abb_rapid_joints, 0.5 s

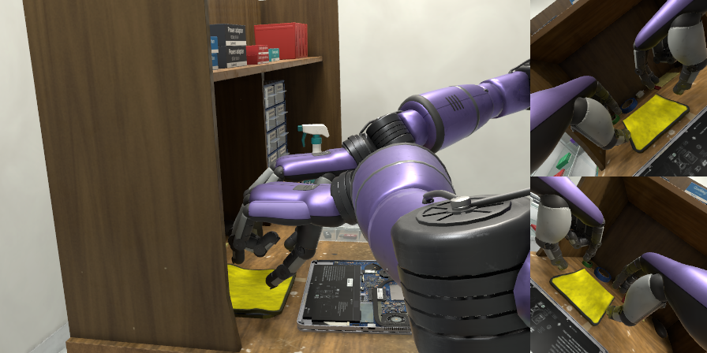R joints 92 65 -96 107 33 -27 58, 912 -399 102, 43 15 -89, 83 30 46, 54, tips 26 42 218, 42 122 219, 11 122 219, -17 70 116, -37 68 104. L joints 86 0 -92 84 13 -74 87, 903 -217 101, 48 -10 -87, -86 14 -49, 31, tips 26 -41 218, 27 -122 220, 11 -76 130, -17 -71 116, -37 -68 104. Torso joints 328. Camera 598 770 502, 27 -94 -22, -96 -26 -6
T_ROB_R: MoveAbsJ [92.0,65.3,-96.5,107.1,32.5,-26.6,58.5], vmax, fine, tool0;
T_ROB_R: g_MoveTo 53.9;
T_ROB_R: Set_thumb [26.2,42.0,217.6];
T_ROB_R: Set_index [41.7,122.0,219.5];
T_ROB_R: Set_middle [11.0,122.1,219.0];
T_ROB_R: Set_ring [-17.4,69.8,115.7];
T_ROB_R: Set_little [-37.0,68.3,104.5];
T_ROB_L: MoveAbsJ [86.5,-0.2,-91.6,84.0,13.0,-74.4,87.1], vmax, fine, tool0;
T_ROB_L: g_MoveTo 31.4;
T_ROB_L: Set_thumb [25.9,-41.5,217.9];
T_ROB_L: Set_index [26.5,-121.9,219.8];
T_ROB_L: Set_middle [10.6,-76.4,130.4];
T_ROB_L: Set_ring [-17.2,-70.6,115.5];
T_ROB_L: Set_little [-37.2,-68.1,104.1];
Set_torso [328.1];

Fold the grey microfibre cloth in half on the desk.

T_ROB_R: MoveAbsJ [103.9,74.1,-99.7,116.2,48.7,-30.6,47.0], vmax, fine, tool0;
T_ROB_R: g_MoveTo 54.5;
T_ROB_R: Set_thumb [26.4,42.2,217.6];
T_ROB_R: Set_index [41.7,121.5,219.5];
T_ROB_R: Set_middle [10.9,122.3,219.0];
T_ROB_R: Set_ring [-17.5,69.9,115.4];
T_ROB_R: Set_little [-36.5,68.3,104.8];
T_ROB_L: MoveAbsJ [91.9,3.7,-87.5,97.4,19.4,-85.0,84.9], vmax, fine, tool0;
T_ROB_L: g_MoveTo 32.1;
T_ROB_L: Set_thumb [26.0,-41.0,217.9];
T_ROB_L: Set_index [26.0,-122.7,219.8];
T_ROB_L: Set_middle [10.4,-76.1,130.2];
T_ROB_L: Set_ring [-17.3,-70.8,115.6];
T_ROB_L: Set_little [-37.1,-68.2,103.4];
Set_torso [326.9];
